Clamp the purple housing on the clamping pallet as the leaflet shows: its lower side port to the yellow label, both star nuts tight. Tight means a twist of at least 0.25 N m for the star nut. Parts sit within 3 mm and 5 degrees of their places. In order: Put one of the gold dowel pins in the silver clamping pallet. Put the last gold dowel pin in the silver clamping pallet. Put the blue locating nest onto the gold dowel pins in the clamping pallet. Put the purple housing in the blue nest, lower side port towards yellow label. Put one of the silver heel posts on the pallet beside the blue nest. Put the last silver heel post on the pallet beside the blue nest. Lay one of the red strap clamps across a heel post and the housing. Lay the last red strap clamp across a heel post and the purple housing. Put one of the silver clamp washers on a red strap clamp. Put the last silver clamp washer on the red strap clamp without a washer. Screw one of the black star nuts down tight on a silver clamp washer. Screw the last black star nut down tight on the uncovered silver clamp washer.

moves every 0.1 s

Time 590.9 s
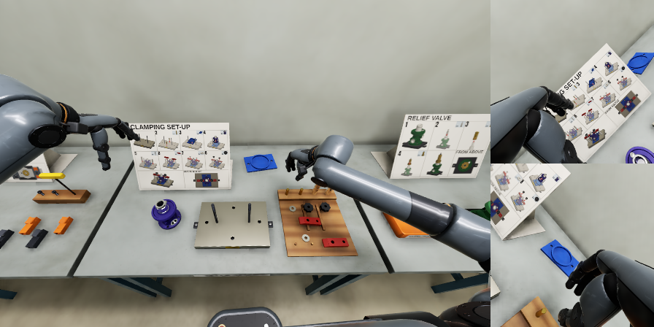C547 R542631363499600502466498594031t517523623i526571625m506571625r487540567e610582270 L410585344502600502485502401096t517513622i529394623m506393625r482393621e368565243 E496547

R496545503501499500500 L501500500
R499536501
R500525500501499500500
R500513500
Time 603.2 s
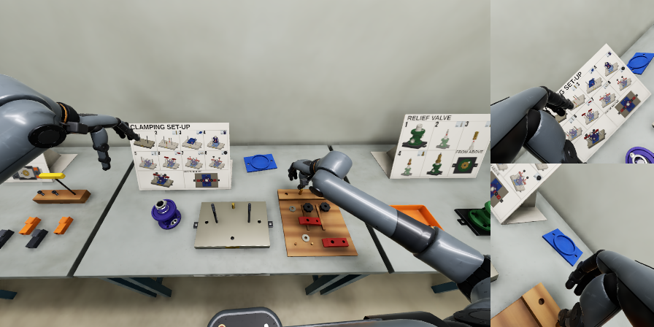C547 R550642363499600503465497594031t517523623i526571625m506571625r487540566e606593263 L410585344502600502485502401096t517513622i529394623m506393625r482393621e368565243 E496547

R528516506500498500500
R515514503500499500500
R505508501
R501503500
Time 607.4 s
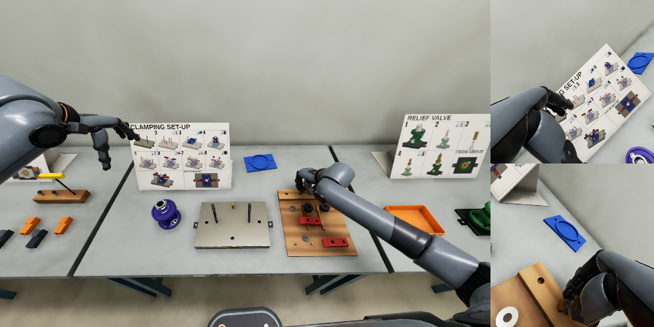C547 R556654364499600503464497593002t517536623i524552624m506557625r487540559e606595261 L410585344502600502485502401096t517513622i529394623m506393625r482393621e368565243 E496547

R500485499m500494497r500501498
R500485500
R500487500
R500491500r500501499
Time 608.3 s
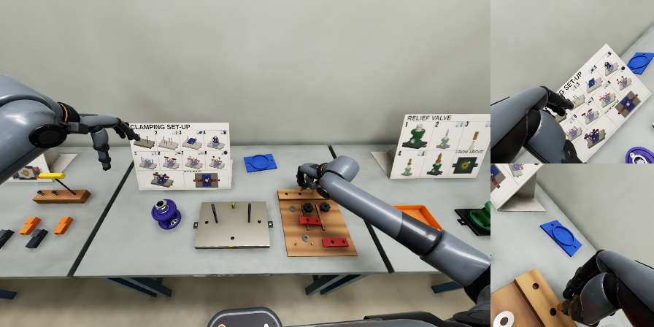C547 R556648364499600503464497593002t517536623i524552624m506556625r487542557e608592261 L410585344502600502485502401096t517513622i529394623m506393625r482393621e368565243 E496547

R484490491
R472486488501500500500
R462483487 L499500499
R455481489502501500500
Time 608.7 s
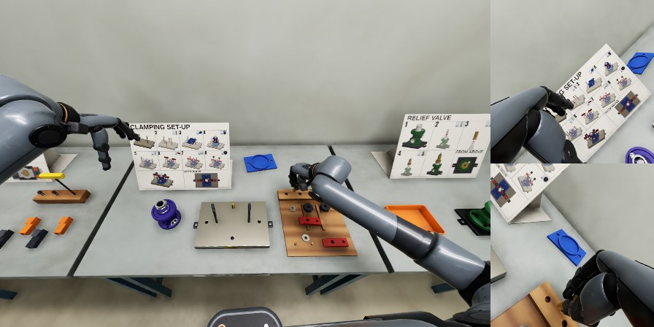C547 R544642359498600504464496593002t517536623i524552624m506556625r487542557e606595261 L410585344502600502485502401096t517513622i529394623m506393625r482393621e368565243 E496547

R451481492503501501500t500509497m500493496r500501499
R450482493503501501500t500511496m500492496e479514517
R450484492503501501500i500497499e477513518
R449484489503502501500
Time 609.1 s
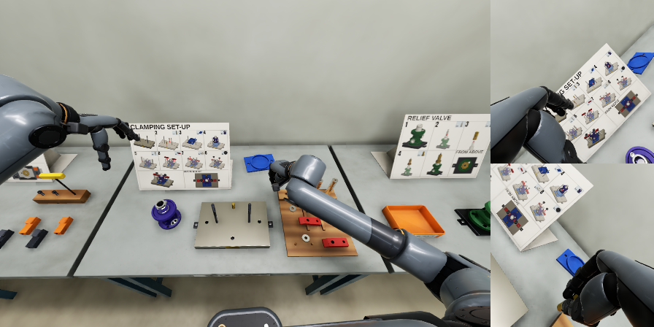C547 R522634356497600509466491594001t517537623i524552624m506556624r486543556e597601268 L410585344502600502485502401096t517513622i529394623m506393625r482393621e368565243 E496547

R449485484504502501500
R452486478505502501500 L500500500
R456488472506502501500
R462491466506502501500
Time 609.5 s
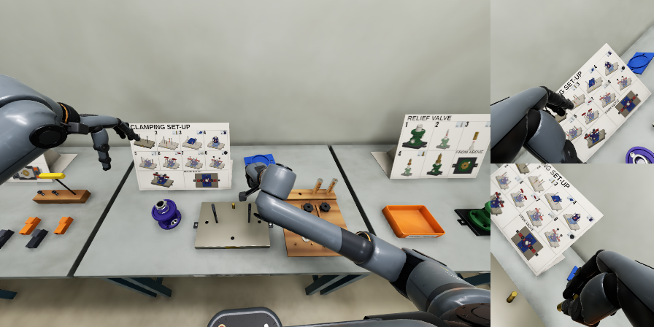C547 R501628347497599516470484594001t517537623i524552624m506556624r486543556e585609271 L410585344502600502485502401096t517513622i529394623m506393625r482393621e368565243 E496547

R467495460505502501500e482513493
R473503455504502501500e486513488
R478511453504502501500e490513482
R483522455503501501500e495511477
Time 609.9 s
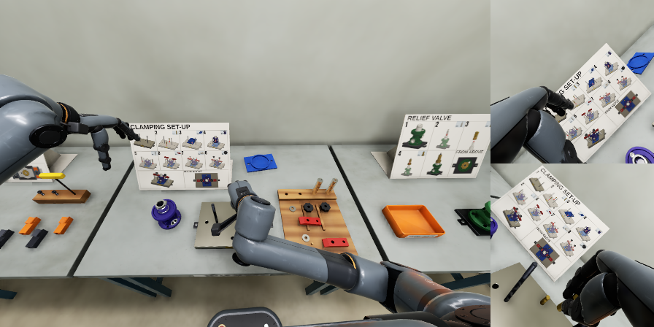C547 R488629328496597524473476593001t517537623i524552624m506556624r486543556e578615266 L410585344502600502485502401096t517513622i529394623m506393625r482393621e368565243 E496547

R487531460502501501500e499508476
R493538470502501500500e503505479
R497538480e505503483
R499532490t499508498i500499500e504501489 L500500500
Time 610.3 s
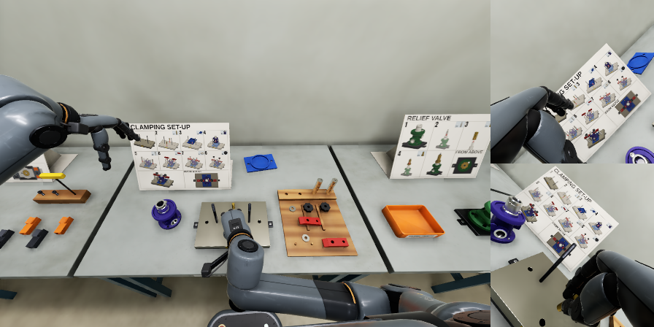C547 R484644315496596527475473593001t517537623i524552624m506556624r486543556e578618257 L410585344502600502485502401096t517513622i529394623m506393625r482393621e368565244 E496547

R500523497500500501500t499506498m500493497e503500495
R501511499
R501503499
R500500500i500500499
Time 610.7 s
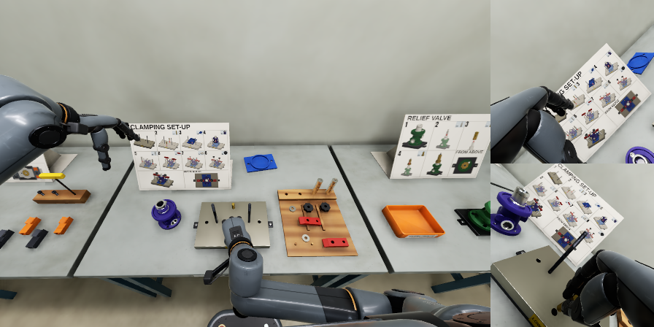C547 R484650313495596527475473593002t517536623i524552624m506556625r486543556e579618255 L410585344502600502485502401096t517513622i529394623m506393625r482393621e368565243 E496547

hold
hold
R500502500502500500500
R499505501503500501500
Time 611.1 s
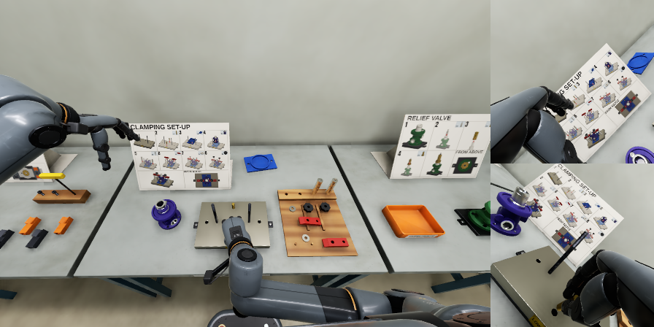C547 R484650314495596528475471592002t517536623i524553623m506556625r486543556e579618255 L410585344502600502485502401096t517513622i529394623m506393625r482393621e368565243 E496547

R500506501
R500505500
R500504500
R500503500
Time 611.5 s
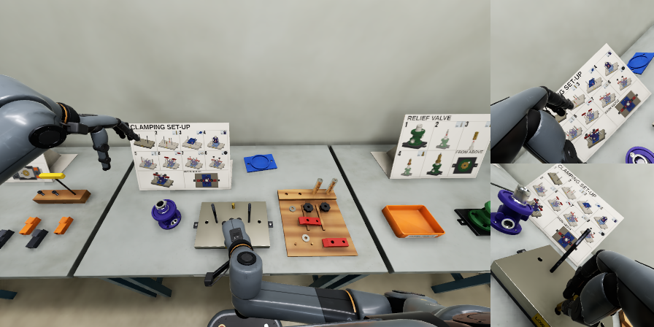C547 R484653314494595530475470592002t517536623i524553623m506556625r486543556e579618255 L410585344502600502485502401096t517513622i529394623m506393625r482393621e368565243 E496547

R501503500
R501502499
R501501498
hold
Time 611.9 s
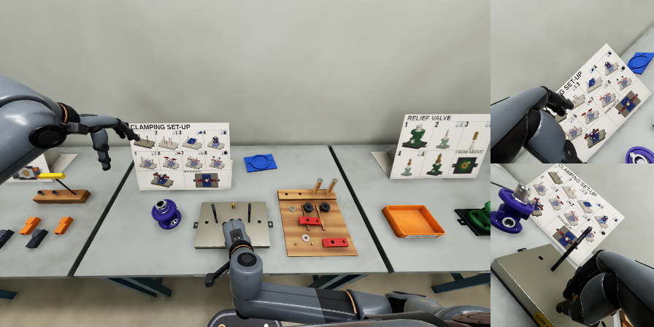C547 R484654314495595530475470592002t517536623i524553623m506556625r486543556e580618254 L410585344502600502485502401096t517513622i529394623m506393625r482393621e368565243 E496547

R501500499499500500500
R500501500498500500500
R499501503495500499500
R499501504492500498500
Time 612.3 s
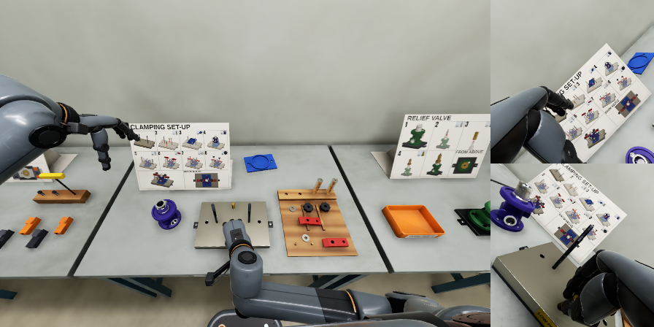C547 R484654314495597526475474593002t517536623i524553623m506556625r486543556e579618255 L410585344502600502485502401096t517513622i529394623m506393625r482393621e368565243 E496547

R499502504491500497500
R499503504492500497500
R499503504493500498500t499508498i500500501m500492496
R499503503494500499500t499507498
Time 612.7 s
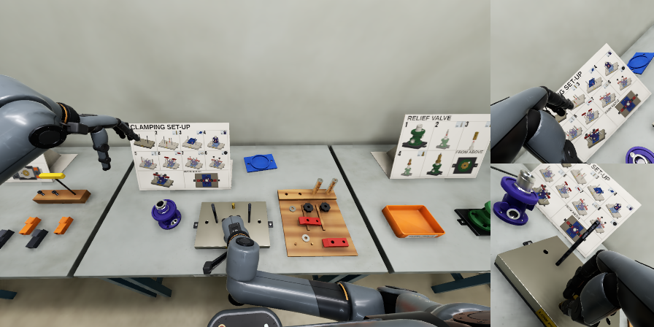C547 R484656315499599513474487596002t517536623i524553623m506556625r486543556e576618257 L410585344502600502485502401096t517513622i529394623m506393625r482393621e368565243 E496547

hold
R500500501
hold
hold
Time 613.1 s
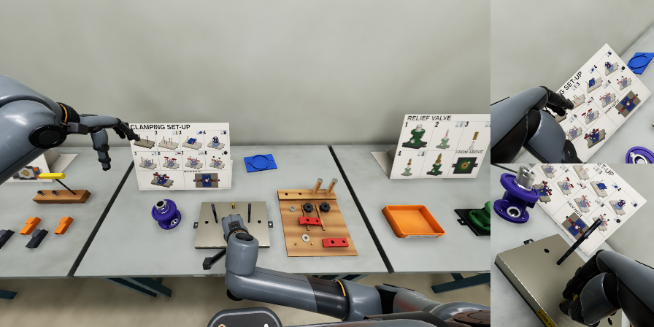C547 R484657316499599511474489596002t517536623i524553624m506556625r486543556e575619258 L410585344502600502485502401096t517513622i529394623m506393625r482393621e368565243 E496547

R500502500
R500505500499500499500
R500505501
R500504501
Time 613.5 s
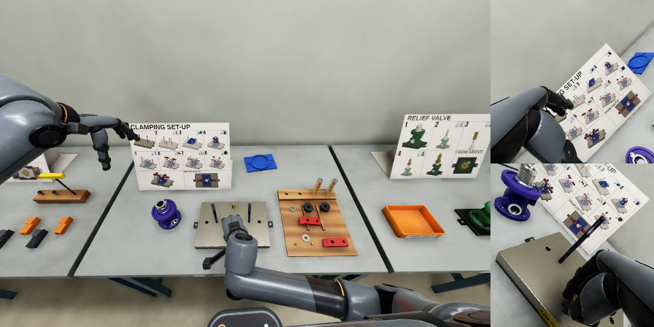C547 R484658316500600510474491596002t517536623i524553624m506556625r486543556e575619258 L410585344502600502485502401096t517513622i529394623m506393625r482393621e368565243 E496547

hold
Rt499508497i500499499
Rt499507498i500499500
Rm500493496
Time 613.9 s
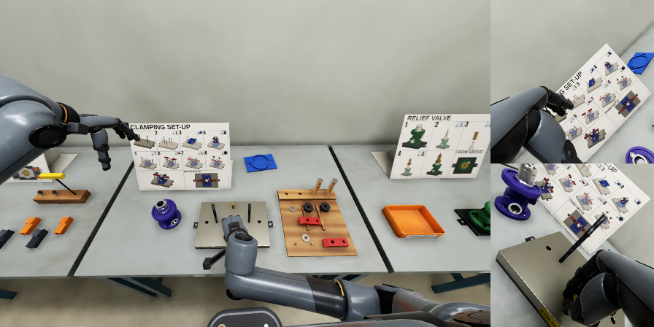C547 R484659316500600510474491596002t517536623i524553624m506556624r486543556e575619258 L410585344502600502485502401096t517513622i529394623m506393625r482393621e368565243 E496547

Rt499505498m500495497
Rt500502499m500498499
Rt500499500i500501499m500501500
Rt500499500i500502499m500501500
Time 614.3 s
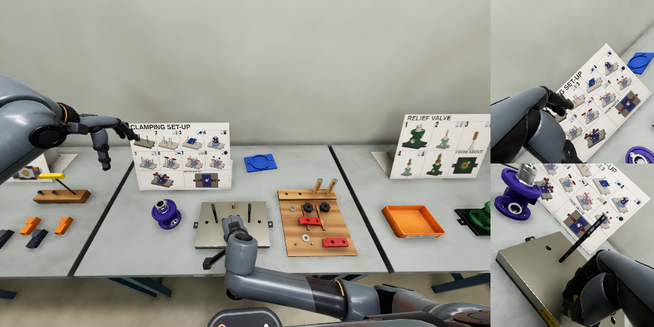C547 R484659316500600510474491596003t517535623i524552624m506557624r486543556e575619258 L410585344502600502485502401096t517513622i529394623m506393625r482393621e368565243 E496547

Rt500498500i500503500m500502500
Rt500498500i500503500m500503500
Rt500494500i501508501m500507500r500499502
Rt500489500i501514501m500512500r500499505
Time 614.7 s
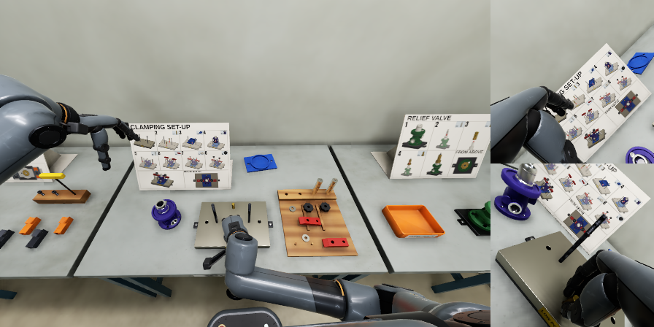C547 R484659316500600510474491596010t517532623i524557624m506561624r486543556e575619258 L410585344502600502485502401096t517513622i529394623m506393625r482393621e368565243 E496547

Ri501513501r500499505
Rt500495500r500499505
Ri500504500r500499505
Rr500499504
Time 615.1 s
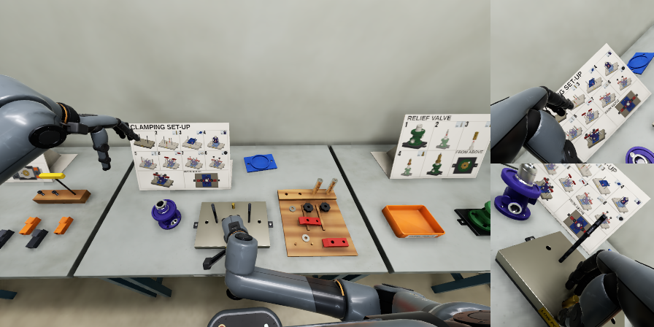C547 R484659316500600510474490596030t517523623i526570625m506570624r487541563e575619258 L410585344502600502485502401096t517513622i529394623m506393625r482393621e368565243 E496547

Rr500499503
Rr500499502
hold
hold
R500488500e501498504
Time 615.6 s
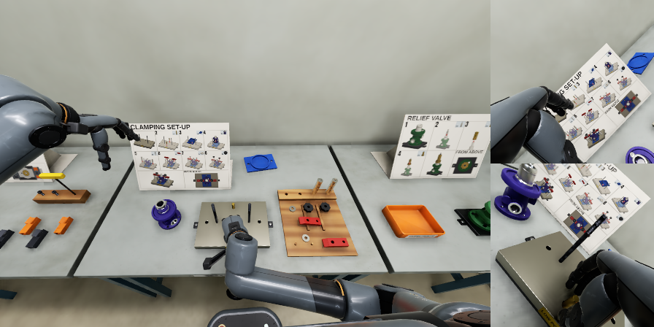C547 R484658316500600510474491596031t517523623i526571625m506571624r487540567e575619258 L410585344502600502485502401096t517513622i529394623m506393625r482393621e368565243 E496547

R500477500e501498506
R500474499e500499505
R500477499
R500485500
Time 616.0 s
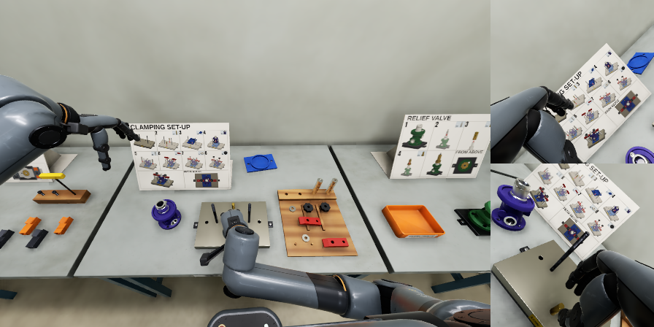C547 R484648316500600510474490596031t517523623i526571625m506571624r487540567e575618260 L410585344502600502485502401096t517513622i529394623m506393625r482393621e368565243 E496547

hold
hold
hold
Rt504502501i500504500m500501500
Rt527514499i502522500m500513503r500500507
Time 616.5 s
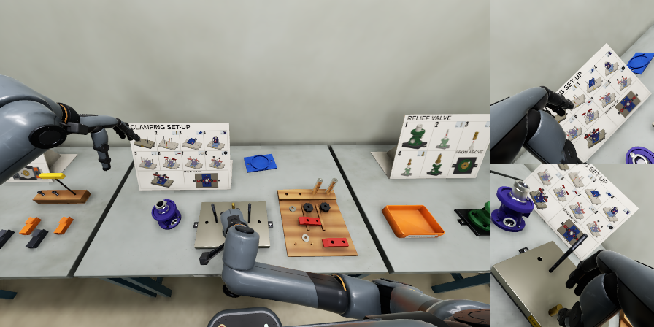C547 R484647316500600510474490596032t520524624i526573625m506571625r487540567e575618260 L410585344502600502485502401096t517513622i529394623m506393625r482393621e368565243 E496547

Rt547534487i505546492m500541502r500509532
Rt547552470i506556481m500559493r497549552
Rt522560457i505544477m500560479r492592531
Rt493550462i503524482r492590500
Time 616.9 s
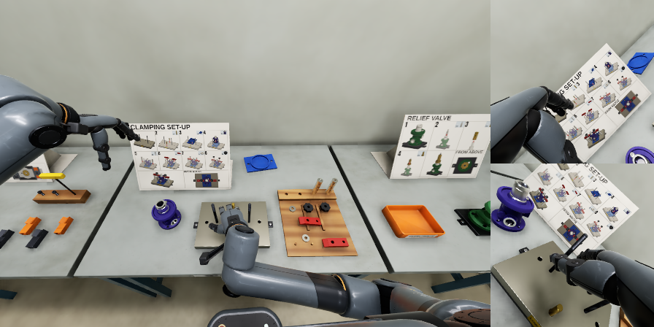C547 R484647316500600510474491596036t574583588i532633606m506638615r482607620e575618260 L410585344502600502485502401096t517513622i529394623m506393625r482393621e368565243 E496547

Rt485529478i501510491
Rt489511493i500500501m500504497
Rt497494506i497478518m500484510r500495503
Rt495479512i494445527m500431514r504456518
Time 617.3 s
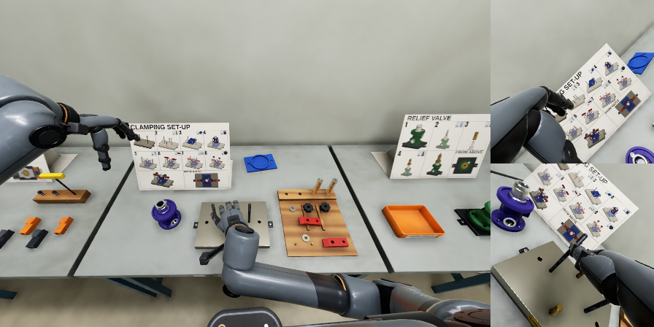C547 R484647316500600510474490596017t560598579i531626612m506636615r479634606e575618260 L410585344502600502485502401096t517513622i529394623m506393625r482393621e368565243 E496547

Rt484465512i492424520m500404482r508414499
Rt471457503i494436506m500424459r507415462
Rt470462495i497466497m500465455r504448452
Rt481477494
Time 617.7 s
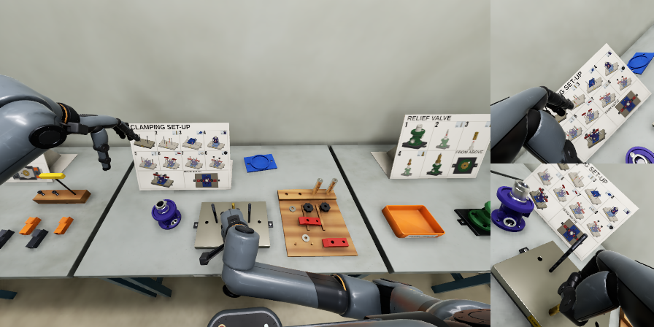C547 R484647316500600510474490596000t535552587i523544623m506545579r487540576e575618260 L410585344502600502485502401096t517513622i529394623m506393625r482393621e368565243 E496547

Rt488489494i500498499m500498492
Rt491495496i500503501r500500494
R500495501t491497495
R501485502r500501496
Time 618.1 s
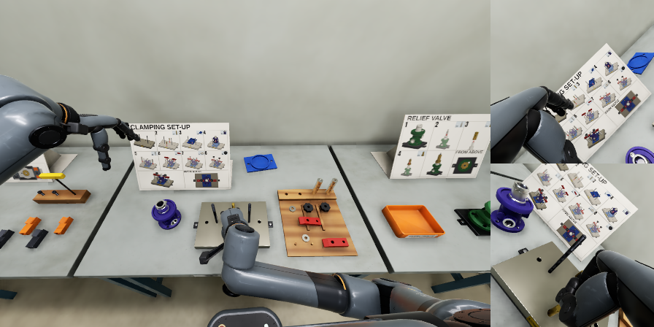C547 R484646316500600510474491596000t534547586i523536619m506544575r487540568e574618260 L410585344502600502485502401096t517513622i529394623m506393625r482393621e368565243 E496547

R504476509t491498496
R510469521501501501500i501509504
R514471533
R518479542500501500500e506490521
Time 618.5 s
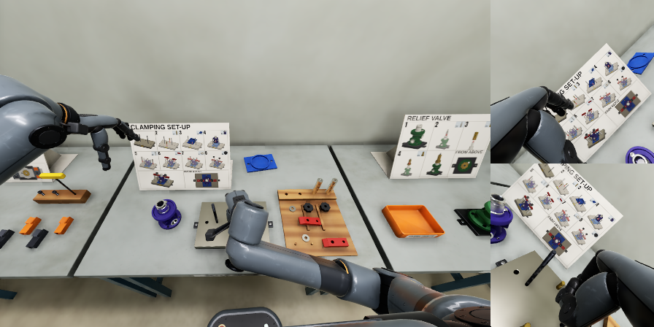C547 R489634327499599510475490596000t534547586i523535619m506544575r487540567e575617265 L410585344502600502485502401096t517513622i529394623m506393625r482393621e368565243 E496547

R520487548501501500500e508489520
R522493551502502500500e508489517
R523497551502502501500e508489515
R522500550502502501500e507490513
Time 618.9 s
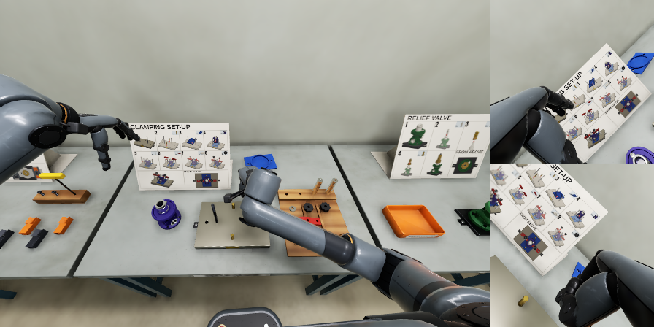C547 R499631349499599512477488597000t534547586i523535619m506544575r487540567e578612273 L410585344502600502485502401096t517513622i529394623m506393625r482393621e368565243 E496547

R523503550502503501500e505490513
R522506550502503501500
R522508551503503501500
R523510550503503501500
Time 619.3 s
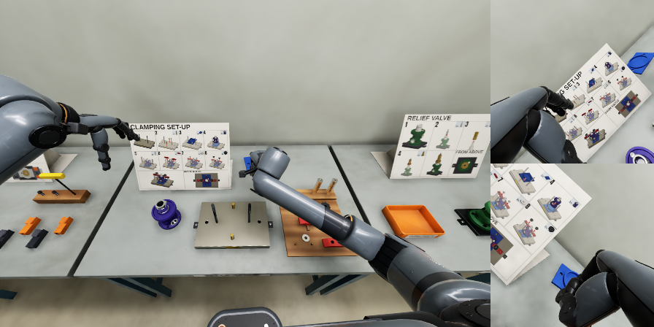C547 R509634372498599515482485597000t534547586i523535619m506544575r487540567e579607279 L410585344502600502485502401096t517513622i529394623m506393625r482393621e368565243 E496547

R524512549503502501500
R525514547503502501500
R526516546503503501500
R526518547
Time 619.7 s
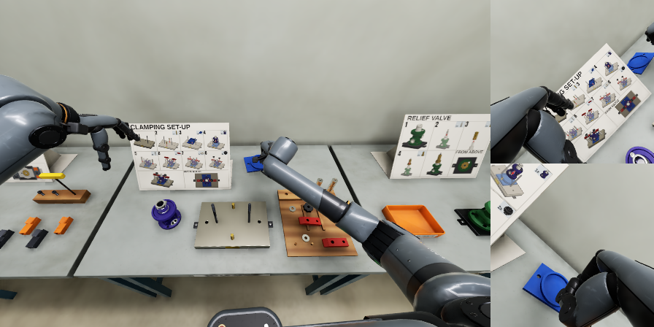C547 R520640393497598518486482597000t534547586i523535619m506544575r487540567e577604286 L410585344502600502485502401096t517513622i529394623m506393625r482393621e368565243 E496547

R525520546502502500500e489488520
R523522544
R521524540502501500500
R518526535
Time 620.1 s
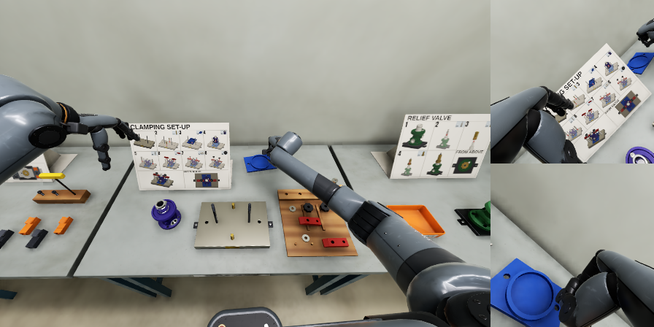C547 R530649411497598519488481597000t534547586i523535619m506544575r487540567e570598295 L410585344502600502485502401096t517513622i529394623m506393625r482393621e368565243 E496547

R514526526
R508522516
R504515507
R501507501501501500500
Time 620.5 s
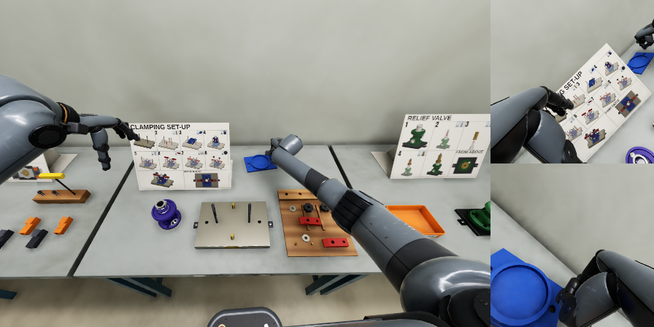C547 R534657418497598520488480597000t534547586i523535619m506544575r487540567e561595300 L410585344502600502485502401096t517513622i529394623m506393625r482393621e368565243 E496547

hold
R500501499
hold
Re503496502
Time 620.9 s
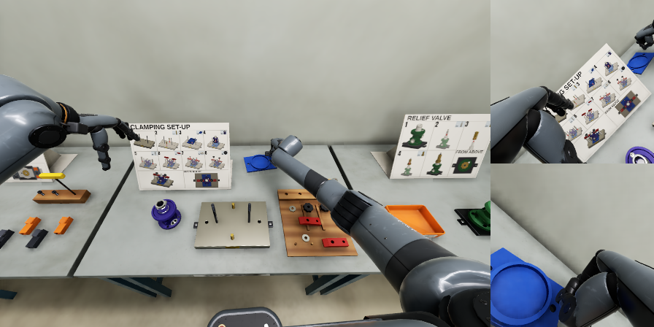C547 R534658418497598520489480597000t534547586i523535619m506544575r487540567e560595300 L410585344502600502485502401096t517513622i529394623m506393625r482393621e368565243 E496547

R499500500e508492505
Re511489506
Re511487507
Re509486507
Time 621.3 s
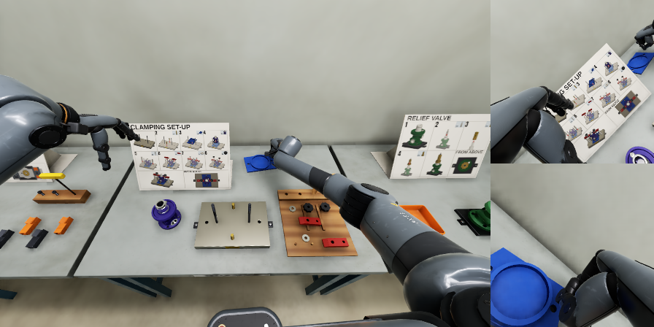C547 R534658418498598520489479597000t534547586i523535619m506544575r487540567e564591303 L410585344502600502485502401096t517513622i529394623m506393625r482393621e368565243 E496547

Re508486507
R500500500e507485508
Re505485508
Re503485507
